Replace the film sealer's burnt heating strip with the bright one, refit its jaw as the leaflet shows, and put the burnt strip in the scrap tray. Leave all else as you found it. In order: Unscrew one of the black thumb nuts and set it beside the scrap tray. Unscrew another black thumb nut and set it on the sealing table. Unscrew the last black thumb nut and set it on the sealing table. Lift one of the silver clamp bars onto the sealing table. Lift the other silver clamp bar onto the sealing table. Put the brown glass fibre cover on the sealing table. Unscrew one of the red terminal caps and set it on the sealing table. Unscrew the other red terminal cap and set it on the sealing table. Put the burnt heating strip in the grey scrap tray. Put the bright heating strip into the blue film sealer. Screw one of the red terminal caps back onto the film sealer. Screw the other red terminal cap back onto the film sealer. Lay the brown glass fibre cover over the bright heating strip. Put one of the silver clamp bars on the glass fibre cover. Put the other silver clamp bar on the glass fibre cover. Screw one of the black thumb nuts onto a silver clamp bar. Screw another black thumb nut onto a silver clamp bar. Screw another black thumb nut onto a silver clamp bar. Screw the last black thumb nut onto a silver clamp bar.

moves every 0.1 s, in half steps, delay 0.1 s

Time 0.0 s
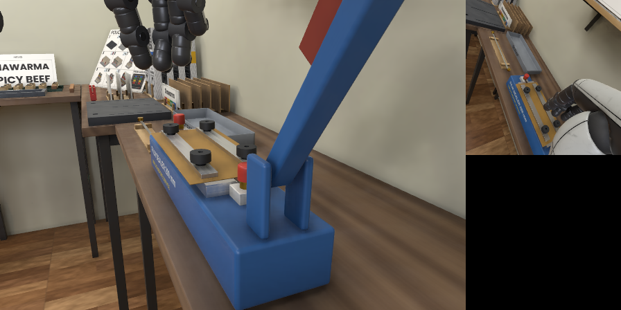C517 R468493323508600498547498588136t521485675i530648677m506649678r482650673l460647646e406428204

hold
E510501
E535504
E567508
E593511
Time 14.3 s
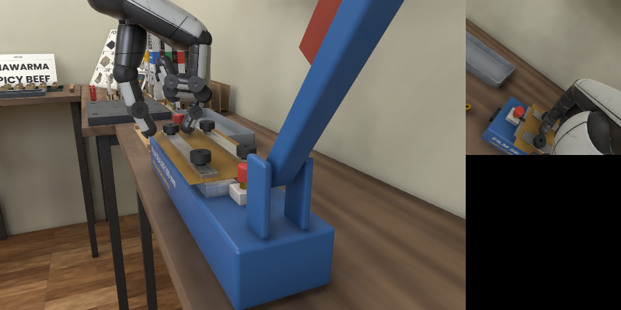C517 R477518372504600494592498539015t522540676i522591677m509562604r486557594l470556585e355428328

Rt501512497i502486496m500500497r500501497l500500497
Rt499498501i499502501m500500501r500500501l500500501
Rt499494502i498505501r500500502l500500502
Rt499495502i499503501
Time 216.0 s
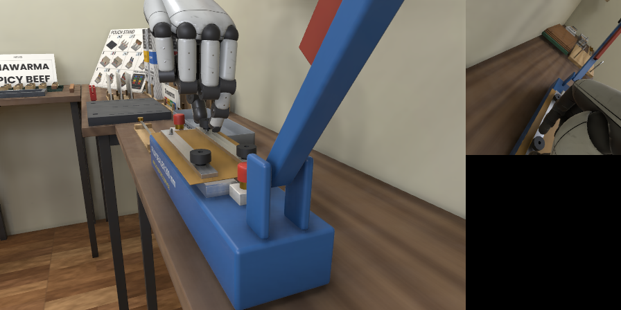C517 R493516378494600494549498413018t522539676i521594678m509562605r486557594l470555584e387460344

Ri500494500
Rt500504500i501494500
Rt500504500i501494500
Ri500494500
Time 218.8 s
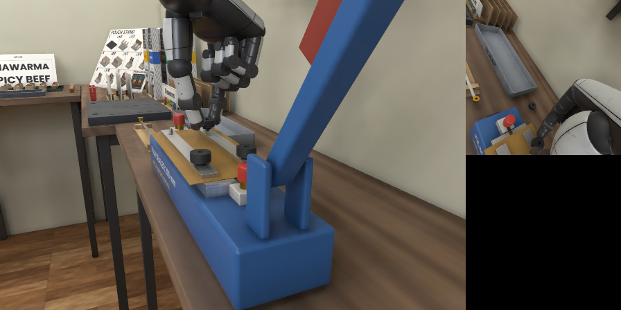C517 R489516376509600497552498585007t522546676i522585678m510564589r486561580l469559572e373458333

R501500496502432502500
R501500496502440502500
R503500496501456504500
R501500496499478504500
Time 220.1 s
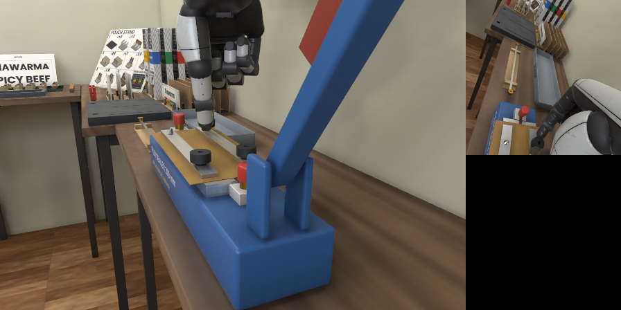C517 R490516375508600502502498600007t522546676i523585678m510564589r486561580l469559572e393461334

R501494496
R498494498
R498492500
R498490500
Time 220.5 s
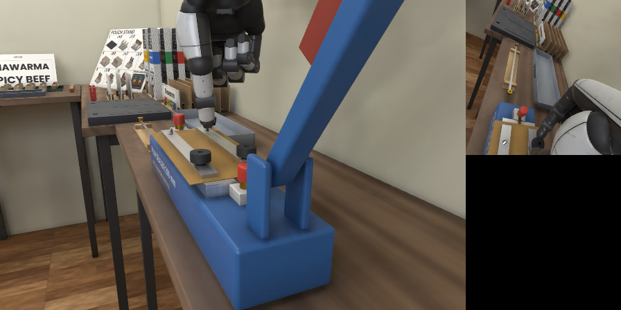C517 R490515375508600502502498600007t520546676i523584678m510564589r486561580l469559572e393461334

R498490500t501509497
R498492500
R498494500
hold
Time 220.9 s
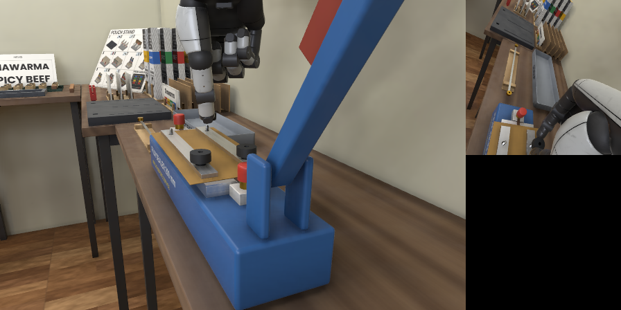C517 R490513375508600502502498600007t520545676i523584678m510564589r486561580l469559572e393461334

hold
R500496502500504500500
R501494504500510500500
R504494509500518500500
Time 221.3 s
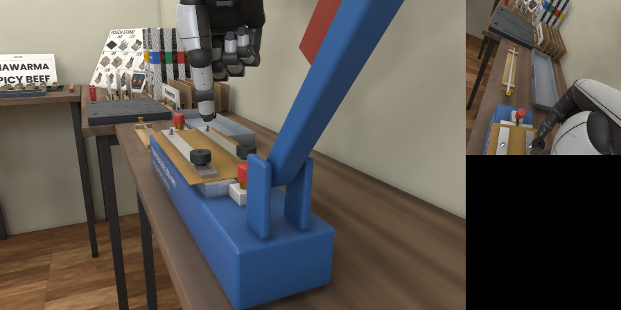C517 R490512375508600502504498600007t520545676i523584678m510564589r486561580l469559572e393461334

R510494512500524500500t502509498
R513496517500530498500
R515498519500534498500
R514498521500538498500
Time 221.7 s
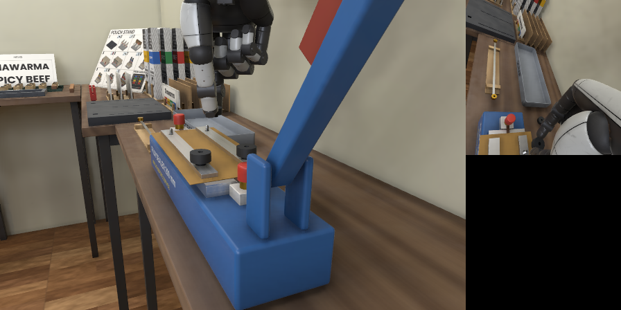C517 R493512379507600500523499597008t521545676i523584678m510564589r486561580l469559572e390460334

R516498523500538498500
R516498525501538496500
R514502525501538496500
R514502523501538496500
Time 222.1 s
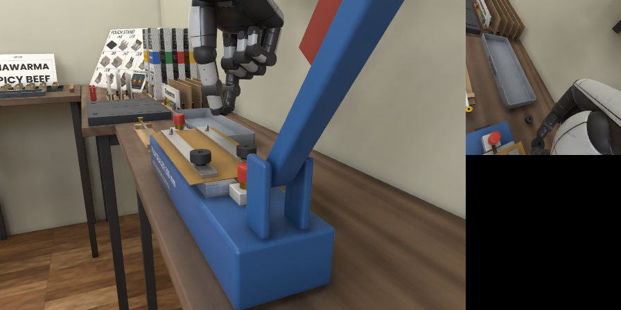C517 R496512384506600498547499588008t521545676i523584678m510564589r486561580l469559572e386459335

R515506519500536498500
R515510517500536498500
R516516515501538496500
R512518512501538496500
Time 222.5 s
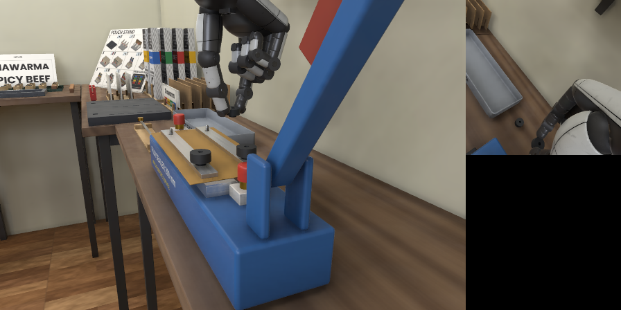C517 R500515390505600496572499569007t521545676i523584678m510564589r486561580l469559572e383459335

R510520510500538498500
R508520510498538498500
R510524510498534498500
R517538517498524498500
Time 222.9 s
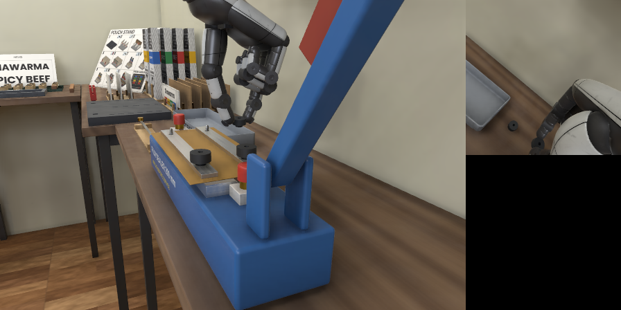C517 R502519393504600494589499547007t521545676i523584678m510564589r486561580l469559572e381458336

R528554525
R541556530500502498500
R551546532
R551532530500500498500
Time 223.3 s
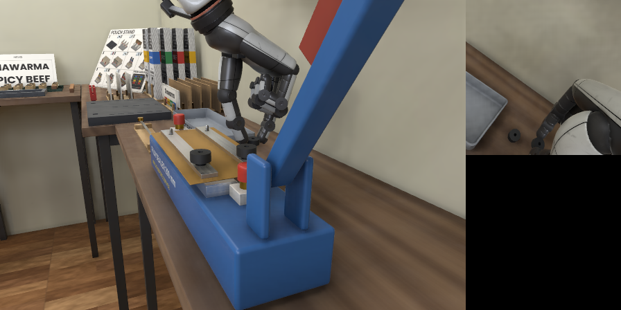C517 R510530399504600494592499540007t521545676i523584678m510564589r486561580l469559572e387460339

R546522527
R532514516
R515510505
hold
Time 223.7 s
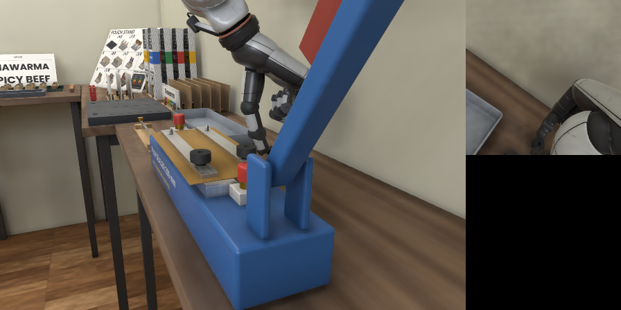C517 R518535404504600493592499540007t521545676i523584678m510564589r486561580l469559572e398463344

R501500496
hold
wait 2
R498498500
R498500500
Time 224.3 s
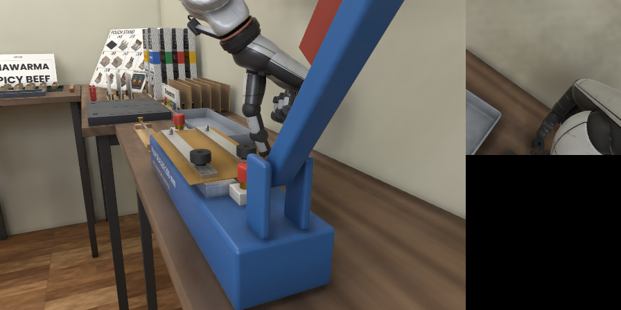C517 R519536404504600494592498540007t521545676i523584678m510564589r486561580l469559572e398463344

Rt502510497i501491497
R500500498
R500500498
R498500498
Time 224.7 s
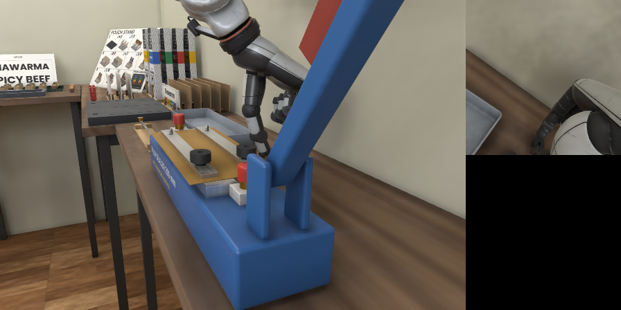C517 R519536404505600494592498540007t522546676i522584678m510564589r486561580l469559572e398463344

R498500500
R498500500
R498502500
hold
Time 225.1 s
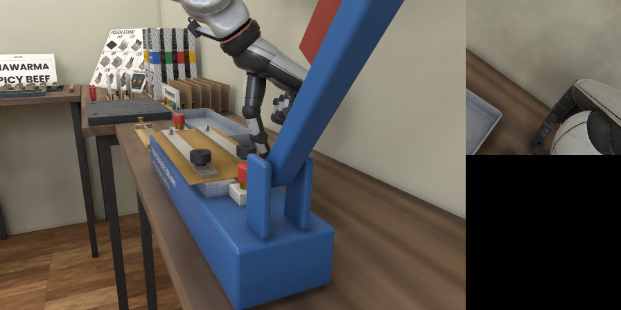C517 R519537404505600494592498540007t522546676i522584678m510564589r486561580l469559572e398463344

R498502498
hold
R498498498t500508498
hold
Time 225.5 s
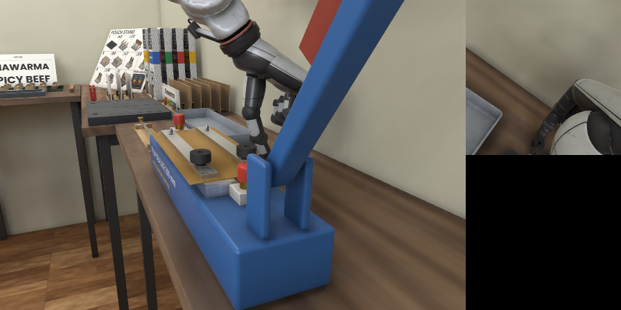C517 R519537404505600494592498540007t523546676i522584678m510564589r486561580l469559572e398463344

hold
hold
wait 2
Rt499508498i501492498
Rt500503499i501497499
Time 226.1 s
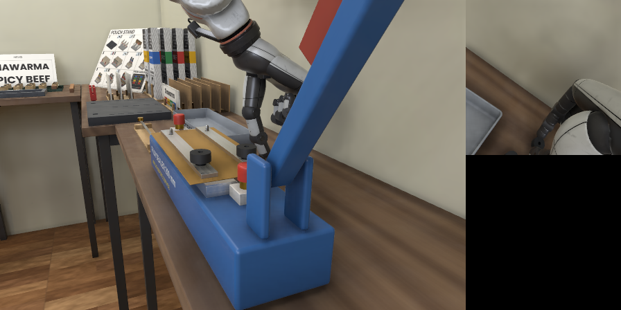C517 R519537404505600494592498540007t523546676i522584678m510564589r486561580l469559572e398463344

Rt500499500i500501500
hold
Rt500498500i499501500
Rt500498500i499502500
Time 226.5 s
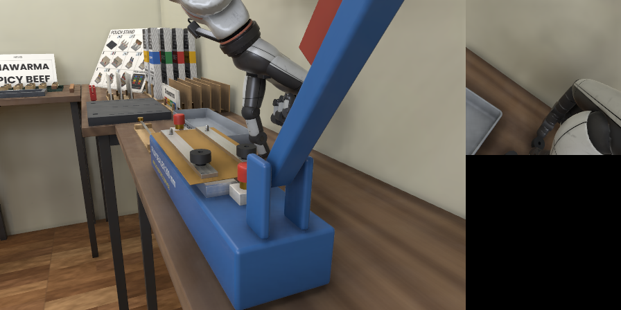C517 R519537404505600494592498540009t522544676i522586678m510564589r486561580l469559572e398463344

Rt500495500i499505500m500500501r500500501l500500501
Rt500495500i500508499m500500503r500500504l500500504
Ri500506500m499498510r500497508l500499505
Rt499500500m499498512r500498505l501498505
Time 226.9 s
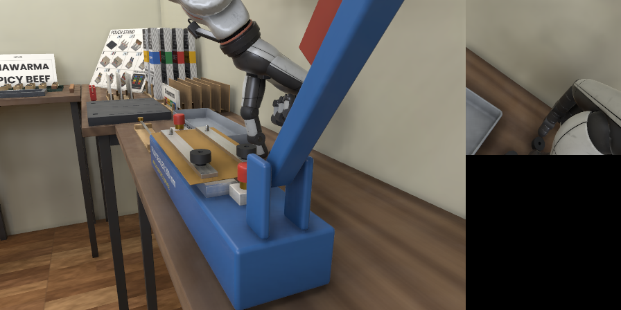C517 R519537404505600494592498540017t522540676i522591678m510564590r486561581l469559574e398463344

Rm500500507r500497507l502496506
Rt499500501m500500503r500498506l501497505
Rm500500503l501498504
Rm500499505r500500503l500500502
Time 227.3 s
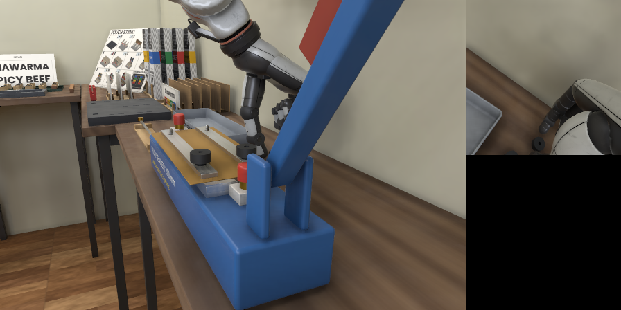C517 R519537404505600494592498540018t521539676i522595678m509563601r486557591l470555582e398463344

Rm500500503l500501502
Rm500500502
R500488498
R501478496
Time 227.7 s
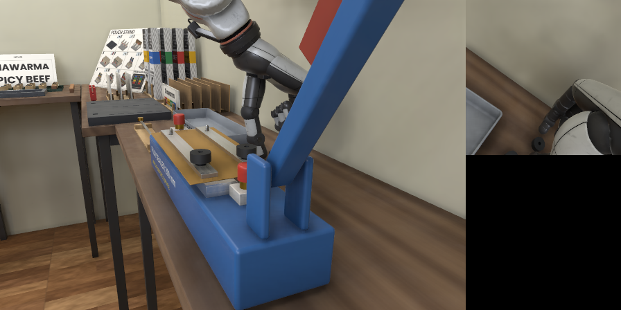C517 R519537404505600494592498540018t521538677i522594678m509562605r486557594l470556585e398463344

R493468482
R484466466
R474472444
R469480427
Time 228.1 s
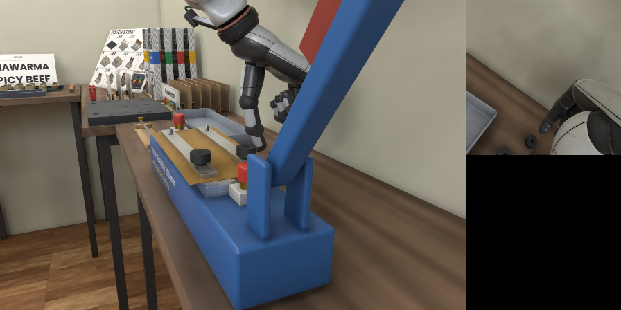C517 R517531400505600494592498539018t521538677i522594678m509562605r486557594l470556585e395462342

R467478415
R471470417
R480458421
R491450429
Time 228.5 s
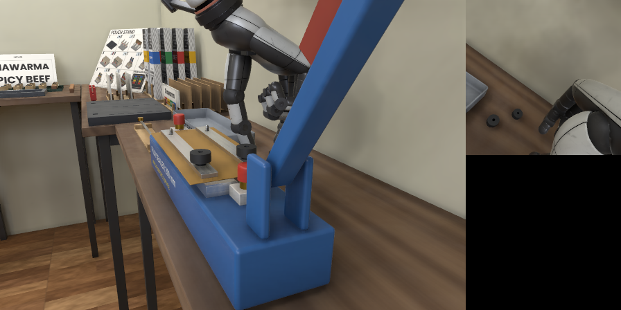C517 R511526384506600494592497540018t521538677i522594678m509562605r486557594l470556585e385459336

R497450440498508502500
R497458451498516502500
R496470465498526502500
R497478475500534502500
